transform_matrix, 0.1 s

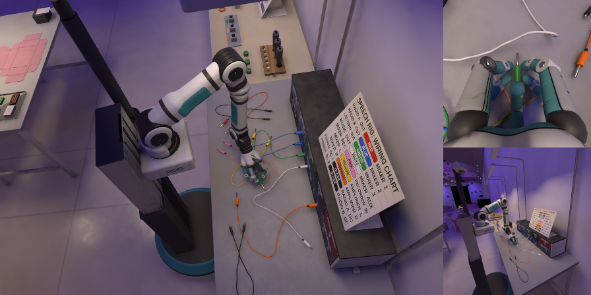R 425 -87 881, 16 -65 -74, -72 44 -54, 27, tips 0 -25 147, 23 -8 147, 10 15 146, 12 -17 93, -18 -6 147. Base. Camera 263 -729 2225, 2 54 -84, 96 -23 -13
matrix: -0.675 -0.721 0.157 0.425 -0.618 0.438 -0.653 -0.087 0.402 -0.538 -0.741 0.881; gripper: 0.027; thumb: 0.000 -0.025 0.147; index: 0.023 -0.008 0.147; middle: 0.010 0.015 0.146; ring: 0.012 -0.017 0.093; little: -0.018 -0.006 0.147
base: 0.000 0.000 0.000

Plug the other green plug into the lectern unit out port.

matrix: -0.676 -0.719 0.158 0.425 -0.617 0.437 -0.654 -0.087 0.402 -0.540 -0.740 0.870; little: -0.018 -0.006 0.146
